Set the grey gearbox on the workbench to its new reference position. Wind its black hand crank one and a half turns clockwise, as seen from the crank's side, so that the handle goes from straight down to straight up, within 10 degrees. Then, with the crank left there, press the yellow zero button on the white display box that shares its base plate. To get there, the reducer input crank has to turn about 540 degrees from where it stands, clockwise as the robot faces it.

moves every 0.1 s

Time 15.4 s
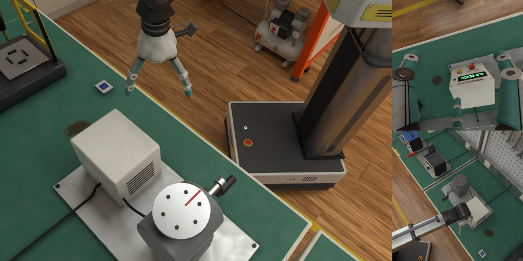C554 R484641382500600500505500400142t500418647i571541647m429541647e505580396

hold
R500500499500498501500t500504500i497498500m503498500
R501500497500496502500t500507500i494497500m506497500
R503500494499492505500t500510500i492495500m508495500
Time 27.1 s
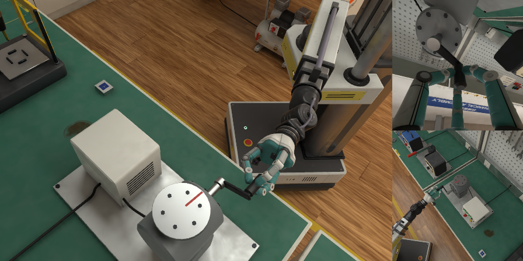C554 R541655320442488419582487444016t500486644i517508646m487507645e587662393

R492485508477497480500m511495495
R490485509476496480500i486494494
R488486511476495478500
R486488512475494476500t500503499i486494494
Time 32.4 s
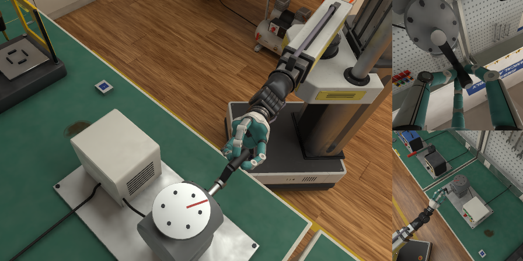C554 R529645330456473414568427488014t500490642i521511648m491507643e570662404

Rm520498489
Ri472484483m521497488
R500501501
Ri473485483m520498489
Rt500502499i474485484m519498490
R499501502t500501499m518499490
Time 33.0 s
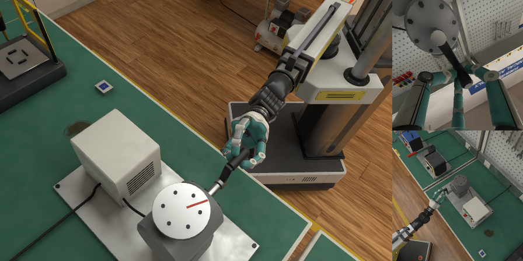C554 R529645331456473414567426489014t500490643i521511648m491507643e570662404

R499501502501501500500
R498501503t500501500i474485484
R498501503t500502499i472484482m519498489
R498501503t500504499i471483481m521497488
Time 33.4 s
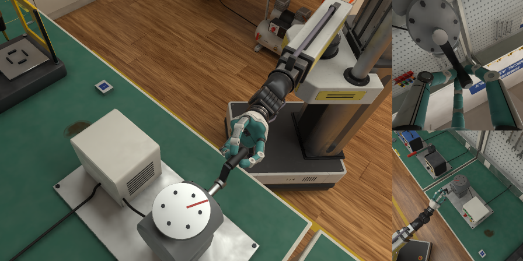C554 R528645331455473415566426489014t500490643i520512648m491507643e570662404

R499501503t501503499m520497489
Rm520498489
Rt501502499i472483481
Rt501501500i473483482m519500491
Rt501500500m518500491
R500501501t501500500i475484484m516498492
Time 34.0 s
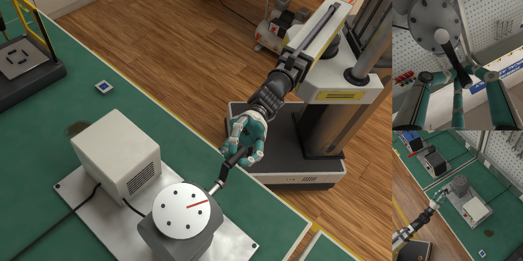C554 R528645332455473415566426489014t500490643i520513648m490507643e570662405

R500502502501501501500i487492494m508499497
Ri500500501m501500500
R503502504t500500499i501500500m500501500
R507501508t500499500
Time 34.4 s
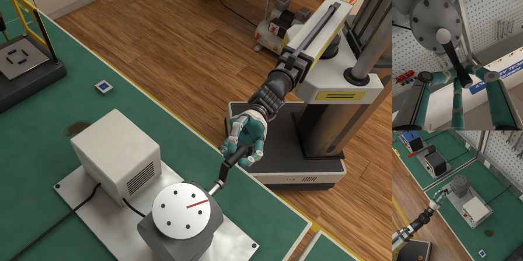C554 R528646332454473415566426488017t500490643i522514650m489507644e571662405

R512500513t500498500i500499499m500501499
R516500517500499500500t500498500i500500499m499501499
R509505516506501506500t500494501i503502498m495504500
R495512512515505515500t500488503i505503498m489507502
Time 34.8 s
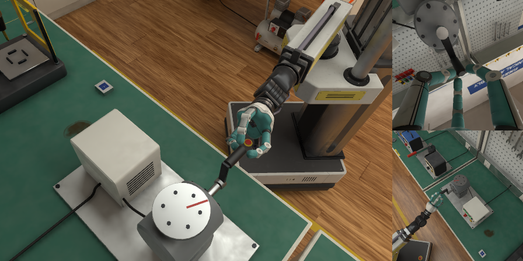C554 R532646339455475414569429485021t500487643i523514648m487508643e575662412

R482517511523507524500t500484503i506503498m486507502
R475520514528509531500t500486502m488506502
R472521517531509534500t500491501
R472521519531508535500t500495501
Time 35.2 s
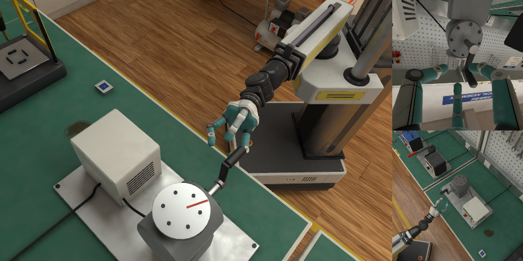C554 R523655345452488413586475456047t500469646i529517646m473516646e569662417

R472521521531508534500
R473521522532508532500
R473521524531506530500
R473520526529505527500
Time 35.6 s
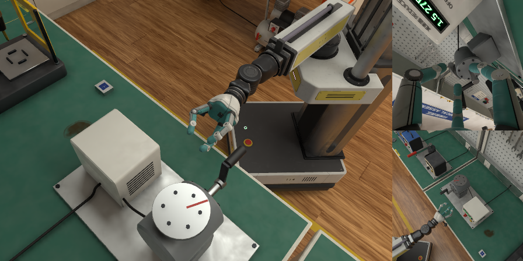C554 R511664354446503416578539451050t500467647i529517646m472516646e563662423

R474520527527504522500
R476519528525503518500
R475518528525501518500
R472518525529499522500
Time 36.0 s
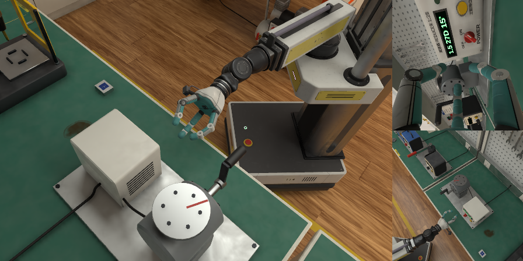C554 R499672366440517422558576471050t500467647i529517646m472516646e557662430

R468518519533497526500
R464517514535494529500
R463515511535492528500
R465514509533492526500
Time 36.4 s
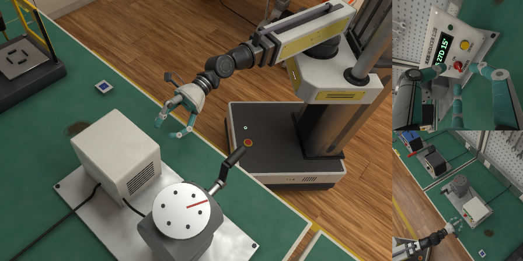C554 R484679373436528428521596519050t500467647i529517646m472516646e545662431

R471511507528492522500
R476508505522493518500
R482506503516494513500
R488504501511496508500
